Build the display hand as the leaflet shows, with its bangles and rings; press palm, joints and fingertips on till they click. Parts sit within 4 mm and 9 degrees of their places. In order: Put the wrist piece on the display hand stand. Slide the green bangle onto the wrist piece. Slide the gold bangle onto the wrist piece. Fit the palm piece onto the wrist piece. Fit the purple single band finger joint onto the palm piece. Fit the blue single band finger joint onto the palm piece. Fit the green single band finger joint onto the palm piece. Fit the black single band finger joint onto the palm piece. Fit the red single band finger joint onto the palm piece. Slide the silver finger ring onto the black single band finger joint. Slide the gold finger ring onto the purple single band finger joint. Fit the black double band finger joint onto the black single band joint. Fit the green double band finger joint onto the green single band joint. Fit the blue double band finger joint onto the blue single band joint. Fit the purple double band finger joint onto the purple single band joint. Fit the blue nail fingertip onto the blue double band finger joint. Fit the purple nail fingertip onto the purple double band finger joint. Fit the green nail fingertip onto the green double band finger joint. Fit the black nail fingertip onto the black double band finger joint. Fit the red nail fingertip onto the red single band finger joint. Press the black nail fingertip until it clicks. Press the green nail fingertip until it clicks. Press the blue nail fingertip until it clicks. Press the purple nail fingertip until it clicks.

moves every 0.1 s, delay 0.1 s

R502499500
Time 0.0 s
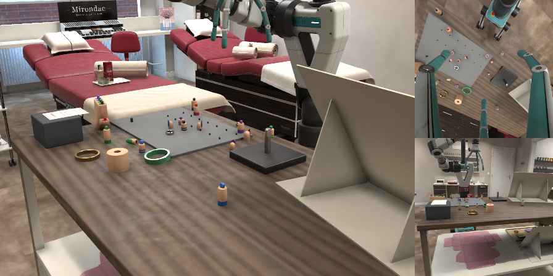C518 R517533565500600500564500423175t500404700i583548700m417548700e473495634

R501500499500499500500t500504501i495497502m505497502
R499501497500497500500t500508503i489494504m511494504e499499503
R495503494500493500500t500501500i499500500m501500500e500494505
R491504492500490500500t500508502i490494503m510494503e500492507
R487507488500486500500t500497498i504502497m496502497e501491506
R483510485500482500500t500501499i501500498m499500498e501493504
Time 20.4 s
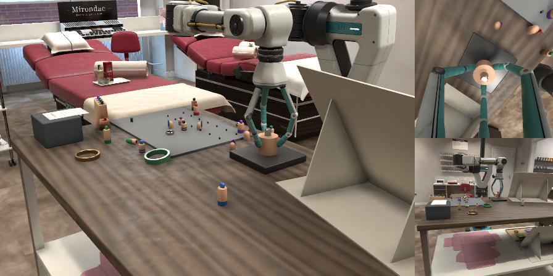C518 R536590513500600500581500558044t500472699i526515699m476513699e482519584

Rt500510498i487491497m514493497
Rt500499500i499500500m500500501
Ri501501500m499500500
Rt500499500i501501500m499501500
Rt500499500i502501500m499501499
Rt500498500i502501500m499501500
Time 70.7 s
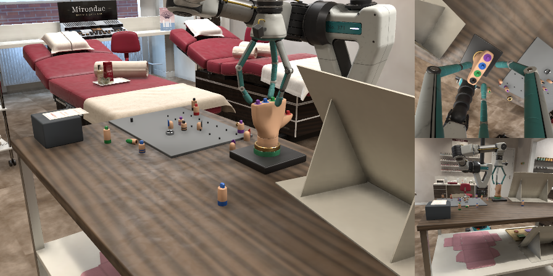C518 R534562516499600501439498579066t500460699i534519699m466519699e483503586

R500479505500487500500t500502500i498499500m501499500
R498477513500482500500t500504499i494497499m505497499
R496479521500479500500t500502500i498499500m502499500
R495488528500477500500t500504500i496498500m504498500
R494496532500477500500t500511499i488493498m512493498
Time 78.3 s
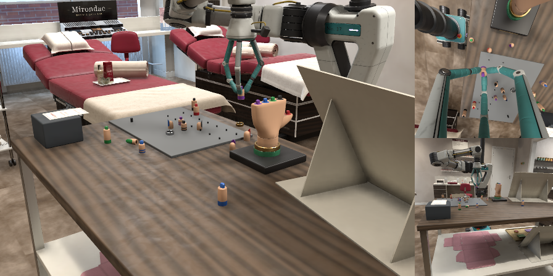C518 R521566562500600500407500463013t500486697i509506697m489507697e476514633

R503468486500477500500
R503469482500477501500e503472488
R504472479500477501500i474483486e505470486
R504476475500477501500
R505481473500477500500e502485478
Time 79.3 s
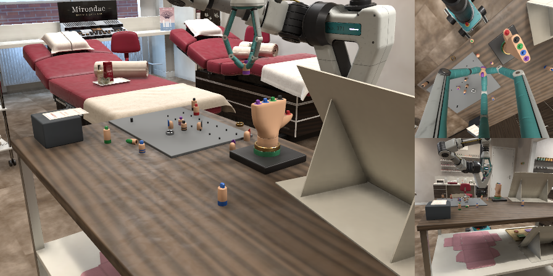C518 R524547541500600500454500411012t500486697i508506697m489507697e479497612

R505498465500477501500m527476484
R506499466499477501500e504501471
R505499467499477500500
R505498468499479500500
R504498470499481500500
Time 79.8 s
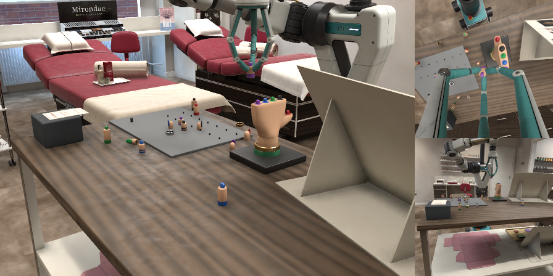C518 R526546526500600500489500401012t500485697i508505697m489507697e481497597

R504498476499485500500
R504498482500489500500
R504499483500493501500
R504500480
R504505479i476483487m527476483
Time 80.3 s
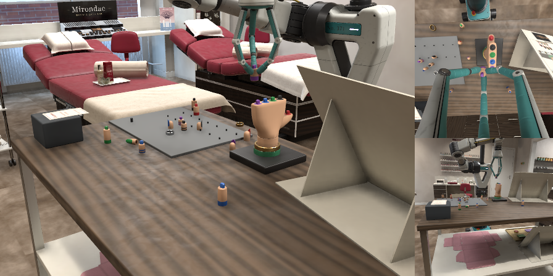C518 R527546515500600499508499400012t500485697i508505697m489507697e484498588

R504509480499500500500
R503514486
R503515491
R502514496i477483488
R502512498
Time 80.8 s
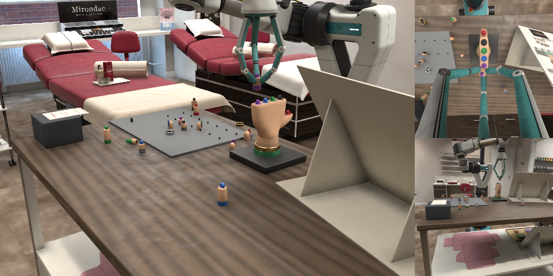C518 R528551509500600499509499400012t500485697i508505697m489506697e485500584

R501508499
R501505500
hold
Ri478483488
hold
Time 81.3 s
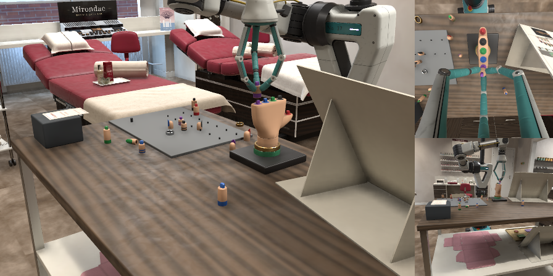C518 R528554508500600499509499400012t500485697i508505697m489506697e484502584

hold
R502500500
R503501500501501501500e501498499
R503502499502501502500
R504502498502502502500i479483489
R503503498502502502500
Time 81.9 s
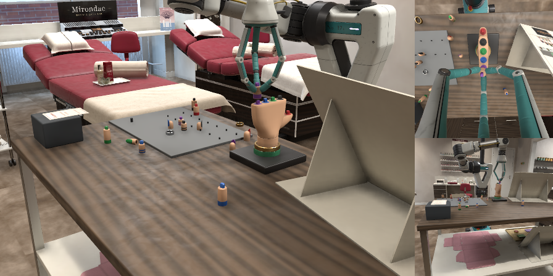C518 R528555508499600500508500400012t500485697i508505697m489506697e485501583

R503502499
R502501499501501501500
hold
hold
hold
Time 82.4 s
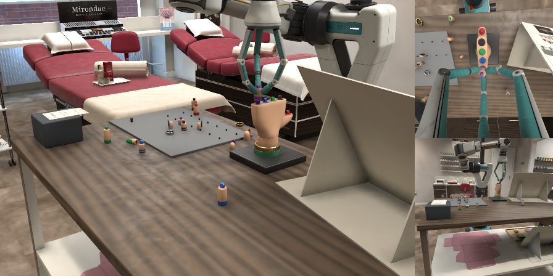C518 R528556508498600502506502400012t500485698i508505697m489506697e486501581

hold
Rt499525490i480484489m527476483
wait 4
R502500500
R502501500
R502502501
R502502501
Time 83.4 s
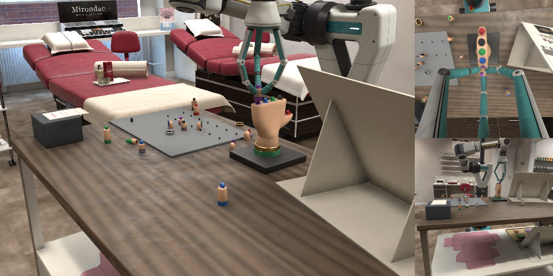C518 R528556508498600502506502400012t500485698i508504697m489506697e486501581

R502503501t499525491i481484490m527475484
R502504500
R501504500
R501505500
R501505501
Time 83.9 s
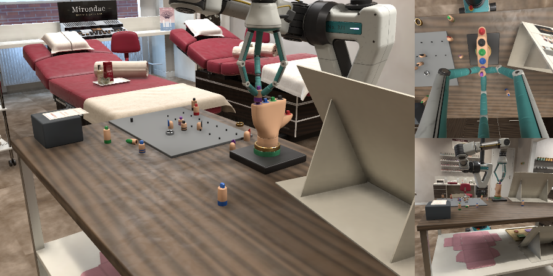C518 R529557508497600501506502400012t500484698i509504697m489505697e486501581

R501506501
R501506500t499526490i481485491m526475484
R502505500
hold
hold
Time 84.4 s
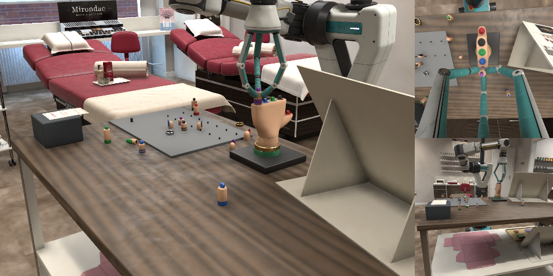C518 R529558508498600501505501400012t500484698i509504697m489506697e485502581

hold
hold
Rt499526490i482486491m526474484
hold
hold
R501504500
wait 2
R501505500
hold
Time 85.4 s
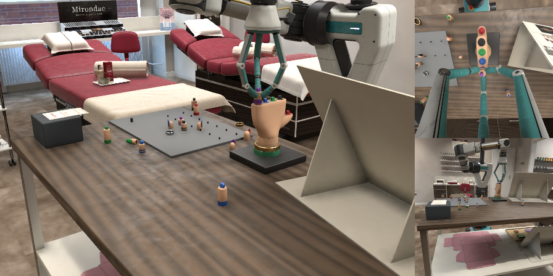C518 R528558508498600501506502400012t500484698i509504697m489505697e486502581

hold
Rt499526490i483486492m525474484
hold
R502505500
hold
hold
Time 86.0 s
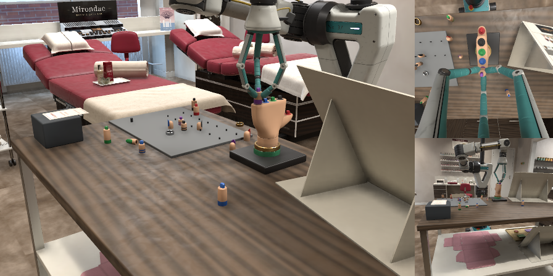C518 R528558508498600502506502400012t500484698i509504697m489505697e486502581

R501505500
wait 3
Rt499527489i484487492m525473484
hold
R501505500501500500500
R501505499502500499500t499526490m524473485
R501505499503501498500
